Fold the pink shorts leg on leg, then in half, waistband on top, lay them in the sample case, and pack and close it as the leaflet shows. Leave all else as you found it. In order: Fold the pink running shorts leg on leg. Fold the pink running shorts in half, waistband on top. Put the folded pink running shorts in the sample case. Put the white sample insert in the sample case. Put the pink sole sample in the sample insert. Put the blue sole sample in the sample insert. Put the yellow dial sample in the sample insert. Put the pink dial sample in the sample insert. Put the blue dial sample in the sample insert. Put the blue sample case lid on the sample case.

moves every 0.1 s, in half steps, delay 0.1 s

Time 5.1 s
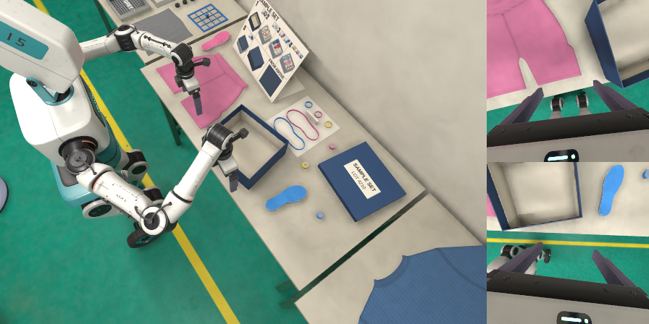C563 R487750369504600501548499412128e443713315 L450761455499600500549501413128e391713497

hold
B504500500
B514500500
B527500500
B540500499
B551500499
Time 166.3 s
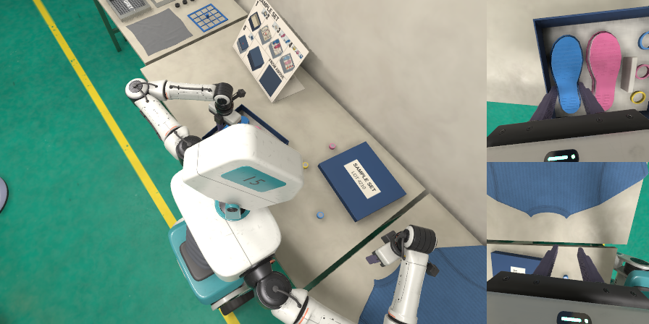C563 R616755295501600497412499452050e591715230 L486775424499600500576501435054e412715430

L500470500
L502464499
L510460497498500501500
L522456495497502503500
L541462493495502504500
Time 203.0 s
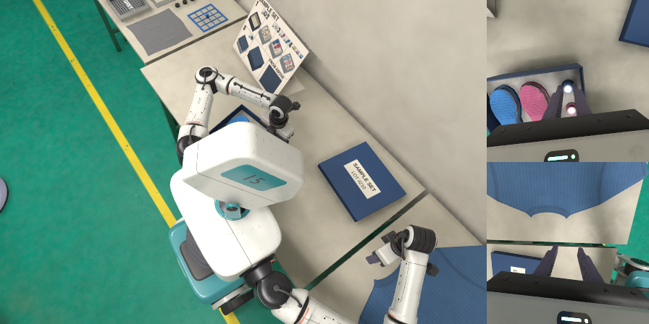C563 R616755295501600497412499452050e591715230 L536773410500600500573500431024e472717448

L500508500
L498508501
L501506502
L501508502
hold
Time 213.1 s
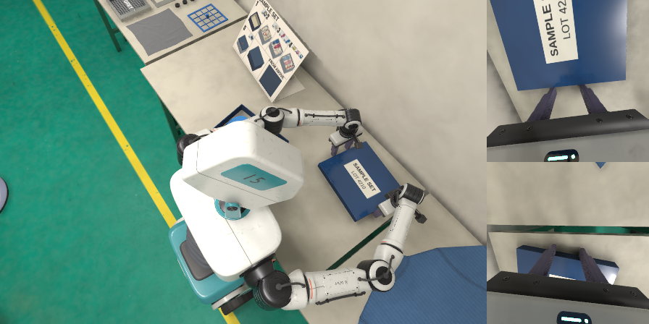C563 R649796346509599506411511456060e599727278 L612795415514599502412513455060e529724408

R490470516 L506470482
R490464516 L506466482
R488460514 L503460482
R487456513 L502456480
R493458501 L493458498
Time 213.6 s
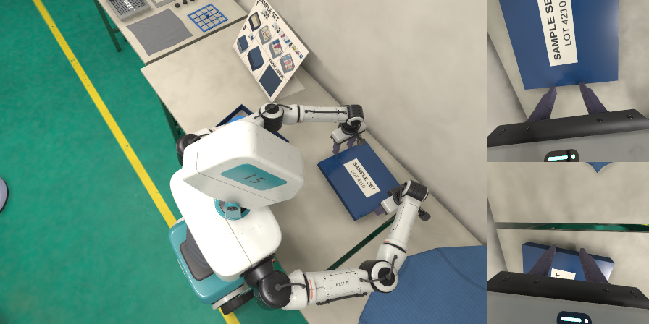C563 R648789348509599507411511455060e599723278 L613787413515599501411514456060e529721410

R490458500501500502500 L492458496
R485456504 L490458490498498501500
R479458506 L484458487
R475460507500498500500 L483460485
R474462506 L480462485
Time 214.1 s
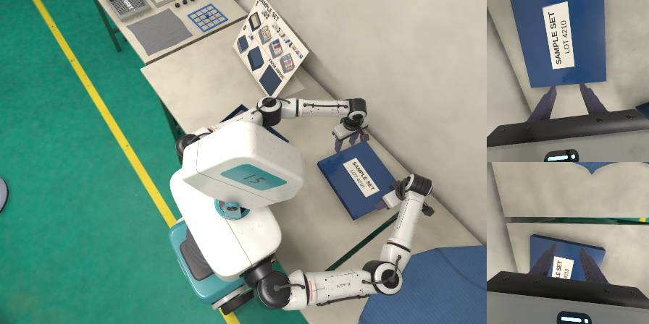C563 R644777349509599508411511455060e600719276 L610775411515599500412513455060e526716414

R471466505 L479466484500498500500
R468468505500498503500 L477470485
R468474505 L475474484
R469480507500498500500 L472478484498498501500
R468482508500496500500 L468482482498496501500
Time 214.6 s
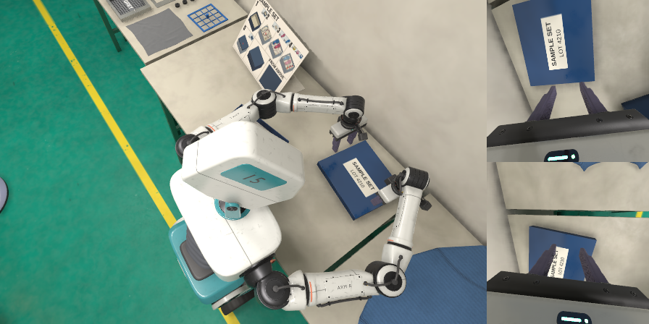C563 R637768350508599508412511454060e600715275 L605767407515599500412514454060e522714420

R463482509 L465484482498496501500
R461482509500496500500 L463484483498496501500
R458484508500496500500 L462486482500496500500
R458488508498496501500 L461488483
R458490508498496501500 L462490484498498501500
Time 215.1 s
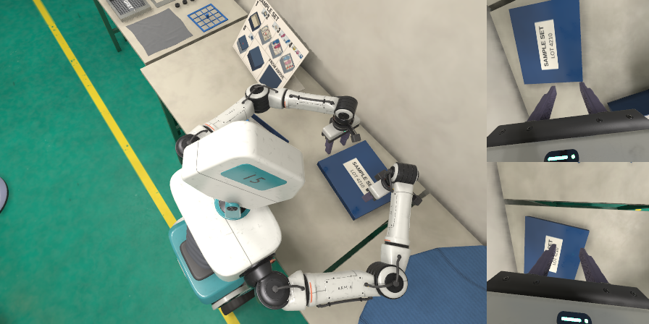C563 R626763353508599509414511451060e601714274 L595762402515599501414514451060e517714426

R461494509 L466494486498496501500
R465496508501498502500 L472496487
R471498508 L479498486
R476500509500498500500 L484500487
R485500507 L491500492500498503500
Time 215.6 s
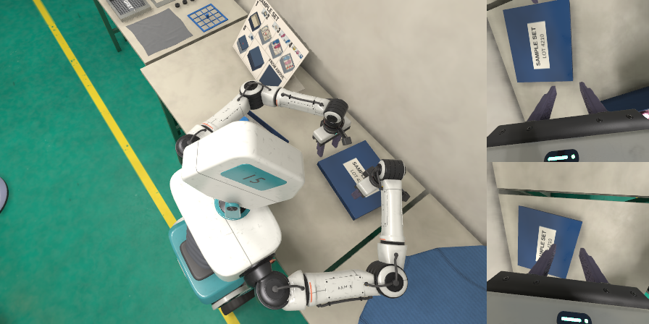C563 R616761355507599509415511449060e600714275 L586760398516599501415514449060e513715430

R494500502
L500500497500500500500
hold
hold
R503502497500496500504 L501502504498496501504
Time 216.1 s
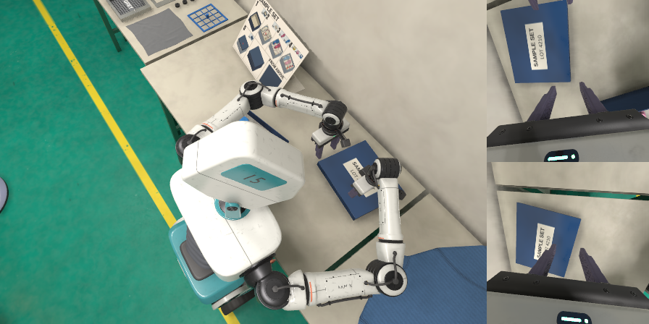C563 R614761356508599509415511448060e600714276 L585760396515599501416513448060e513715430

R507502497502492499503 L502502509498492501503
R512504493502488499500 L504504512496488501500
R516504487500484497505 L506504513494484499505
R519504485502480496500 L505504516493482501500
R522504485503476495505 L505504516491478502505
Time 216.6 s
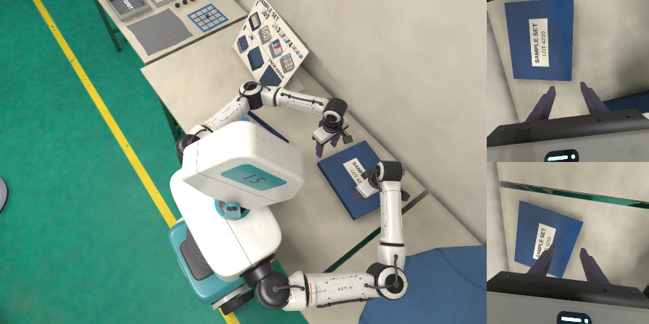C563 R616762354508599510420512441063e601714273 L586761399514599499420511441063e512716430

R527508486503472495500 L509506518491474502500
R530510486503470495508 L513508520491470502507
R528510487503470495500 L514510517490470503500
R526510487503470495503 L513510516488470502503
R525510490503468495500 L514512514490470500500
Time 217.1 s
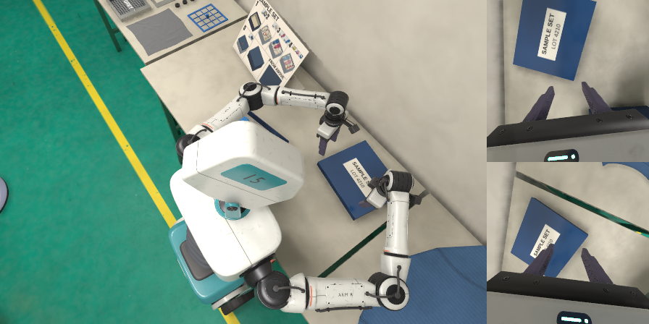C563 R623764351510598516439518423071e601716267 L588762403513599494438503422070e512717430

R525512493503468495503 L517514515491470502503
R525512496503470495500 L520514512491470502500
R523512497503470495503 L522512511490470500503
R520512502505468493500 L522514511490470500500
R518514506503468495504 L522516511488470502504
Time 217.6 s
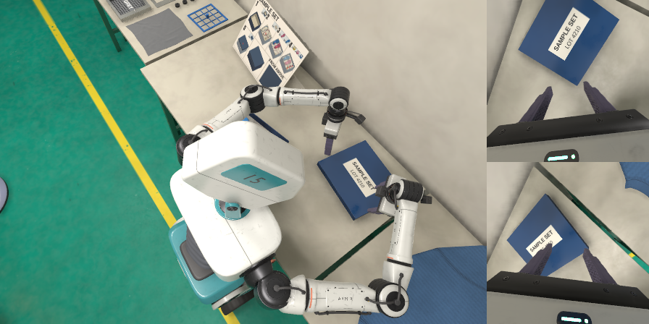C563 R630767350509597522465523409079e601718263 L593766407514598488462494407079e513720429

R518516509503470495500 L523516510488470502500
R516518510502470493503 L525516508491470502503
R517520512504470492500 L527516504491470502500
R516520513505470493504 L530516502490470500504
R516520513503468495500 L532518498490470500500
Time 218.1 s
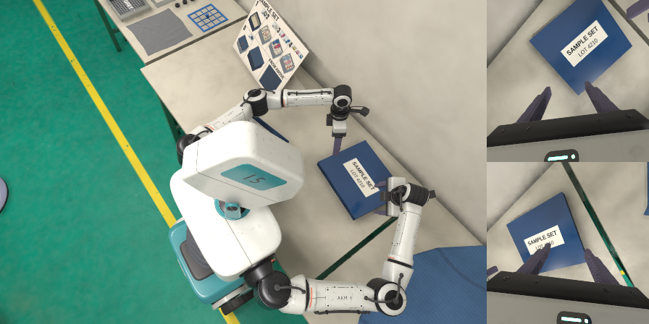C563 R634771353507596527495528404086e600720264 L600770409516597483491484402086e516722426

R514518514503468495504 L532518495488470502504
R515522516503470495500 L532520492488470502500
R517524515503470495500 L532522492491470502503
R516522513503472495500 L534520491493472501500
R514518514503474495504 L531518491493474501500
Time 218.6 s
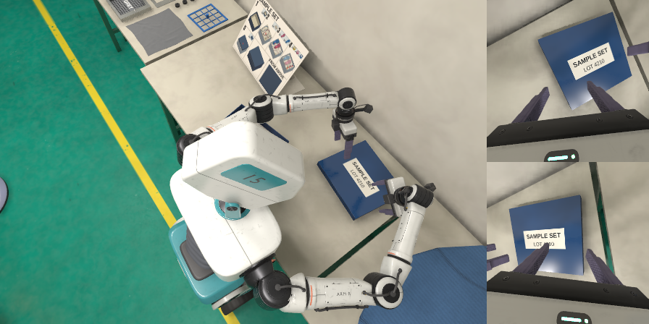C563 R638777357502595532525530408094e600723269 L609776407520595478519474405097e521724420

R513516513503478495500 L527516491493478501500
R512514508502484496500 L523514494494484499500
R508512507502488496500 L517510496496488501500
R505508506500490497500 L513506497497490500506
L507502499
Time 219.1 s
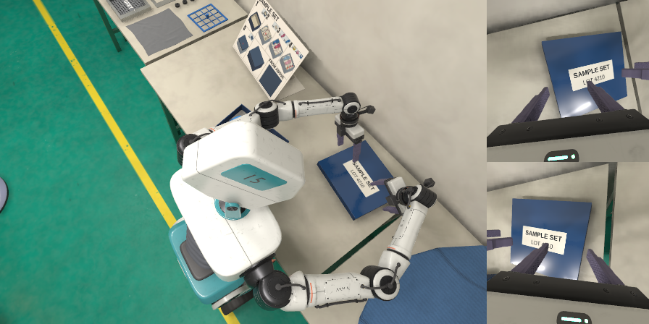C563 R640781360500594535543531415098e600725273 L615780405523594476536469412097e526724414

R501500502500500500504 L501502502
hold
L500500500500500500506
L500500500500500500497
R500500500500500500504
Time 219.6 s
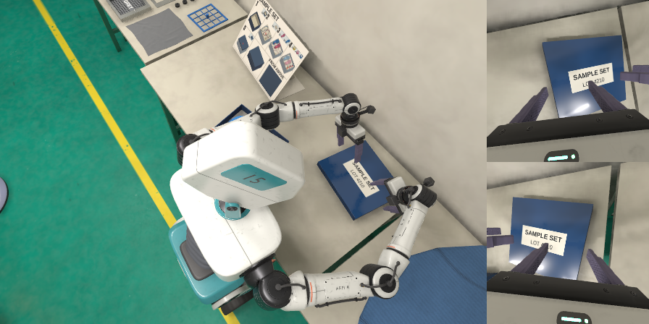C563 R641782361499594535544531416098e600725274 L616780405524594476538468413103e526724413

hold
R500500500500500500497
hold
hold
hold
R500504500 L500506500
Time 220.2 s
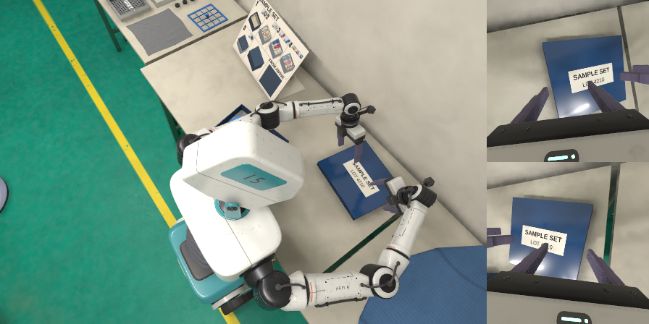C563 R641782361499594535544531416099e600725274 L616780405524594476538468413100e526724413

R500510503 L500512500
R501516502 L500518500
R503520503 L500520500
R501520504502500499500 L502522499
R498520504 L503522497
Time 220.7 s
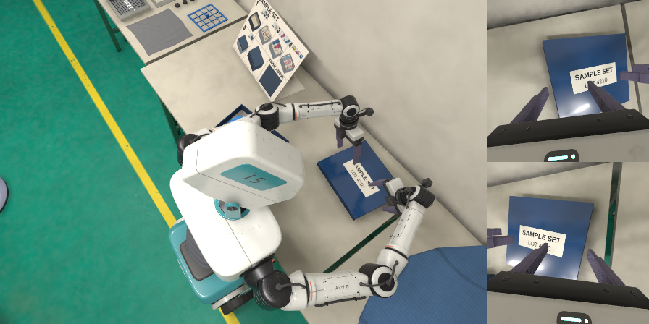C563 R641785361499594535545531416099e599726275 L616784405524594476538468413100e526726413

R497520503 L502520496
R497520505 L502518496500502500500
R497518505 L502518496
R498514504 L501514494
L500508497
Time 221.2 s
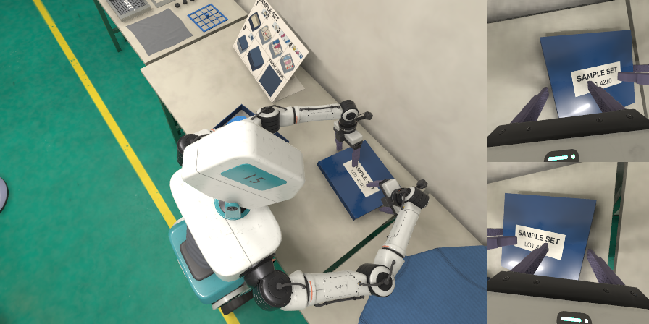C563 R640791362500594535545531416099e599728275 L617789404524594476538468413100e527728411

hold
hold
hold
R498500501 L502498496
R496500508 L504500492
R494500512 L507500489
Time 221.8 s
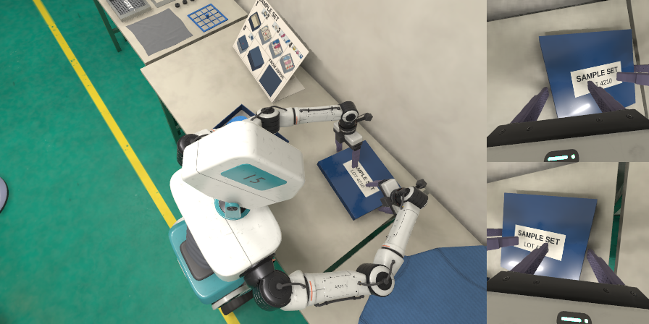C563 R640791363500594535545531416099e599729275 L617790403524594476538468413100e527729411

R494500512 L507500489
R493500513 L507500487
R491500515 L507498484
R491500515 L507498484
R490500516 L506498482
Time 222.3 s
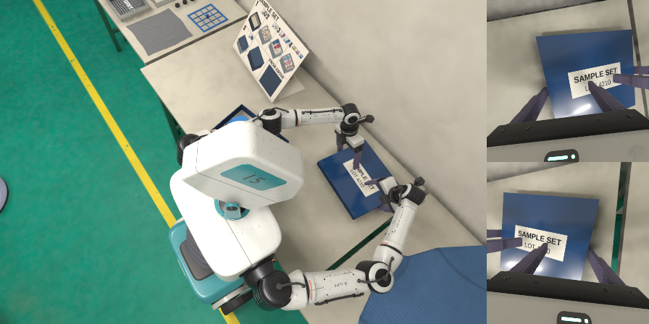C563 R639791364501594533544530415102e599729277 L618790402523595478539470413103e528728409

L508498481
R491498518
hold
R489498519 L506498479
L508498478
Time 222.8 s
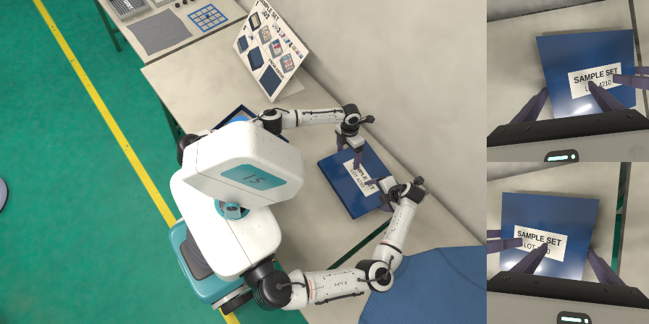C563 R639791364501595532544529415102e599728278 L618790402523595478539471413103e528728408

L508498478493502498507
R488498517507498502507
hold
R488498520
hold
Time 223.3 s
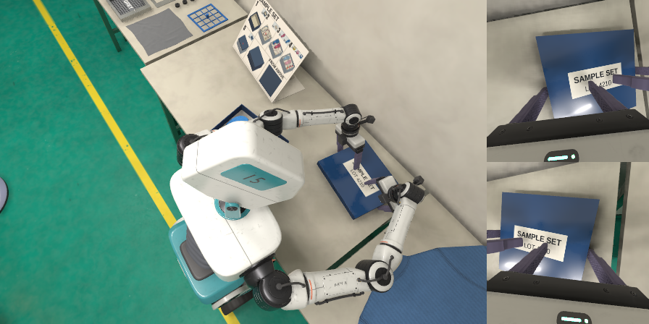C563 R639791365502595532544528415102e599728278 L618790402522595479539471413103e529727408

hold
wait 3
R489494519 L507492477
R489484519e500494503 L507484477e498496501
R488476520e500486503 L508478478e500488500
R487478518e500488503 L508480478e500488497
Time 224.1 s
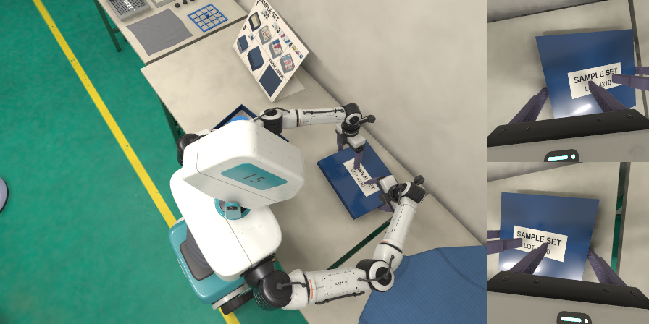C563 R640790365502595532544528415103e599728278 L618789402522595479540471413104e529727408

hold
hold
hold
hold
hold
R485494517 L504496476
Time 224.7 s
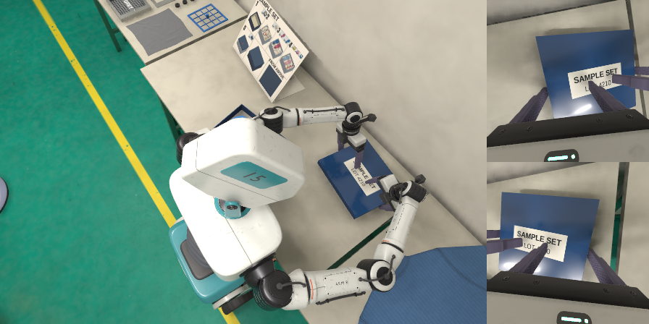C563 R639789365502595532544528415103e599726278 L618787402522595479539471413104e529725408

R483494517 L501494476
R477492516507496502500 L497494474
R474490513 L492494471493500495500
R472490513 L488494469
R472492513507496505500 L489492470
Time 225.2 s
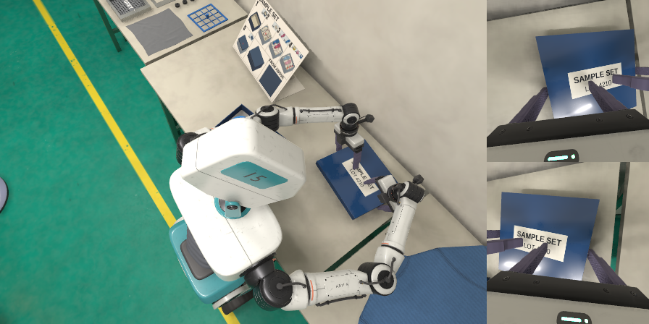C563 R637788364502595532545528415103e599726276 L616787401523595480540472413104e526727412

R470492511 L489492470
R471492508508496504500 L491490469493502498500
R470492511508496504500 L491490469
R470492511 L488492469492500496500
R468492511 L486494470
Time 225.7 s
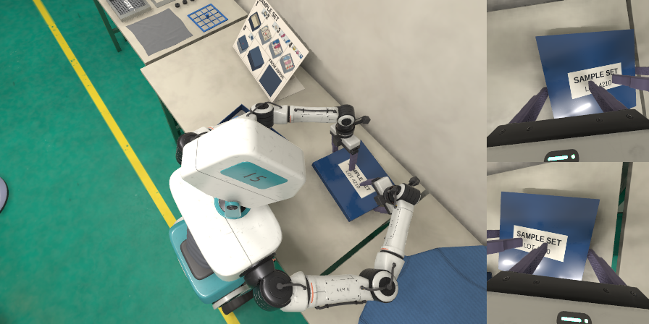C563 R633787362501595532546528416103e599726272 L611786399523595480541472413104e522730417

R470492511508494504500 L486492470
R473492511 L490492472
R473492511 L493492472
R474492513 L493492472493500498500
R480492513505496503500 L496494473
